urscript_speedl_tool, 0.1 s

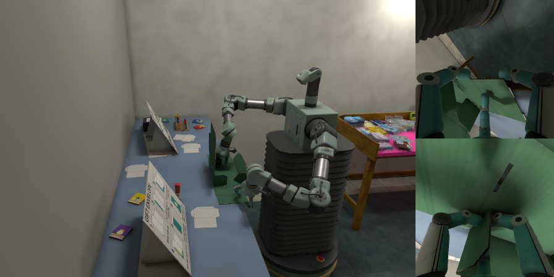R 57 893 1636, -30 96 -2, 1 -2 -100, 0, tips 0 -13 130, 3 2 131, -7 2 131. L 198 889 1308, -7 86 50, 10 50 -86, 56, tips 0 36 137, 31 -18 137, -31 -18 138. Base. Camera 896, 0 40 92, 100 0 0

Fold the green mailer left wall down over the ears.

speedl(in_tool([0.000, 0.000, 0.000, 0.00, 0.00, 0.00]), a=5) # right
rq_move(252) # right
set_thumb([0.000, 0.000, 0.000]) # right
set_index([0.000, 0.000, 0.000]) # right
set_middle([0.000, 0.000, 0.000]) # right
speedl(in_tool([0.006, -0.106, -0.108, 0.14, -0.02, 0.71]), a=5) # left
rq_move(152) # left
set_thumb([0.000, 0.000, 0.000]) # left
set_index([0.000, 0.000, 0.000]) # left
set_middle([0.000, 0.000, 0.000]) # left
set_base([0.000, 0.000, 0.00])
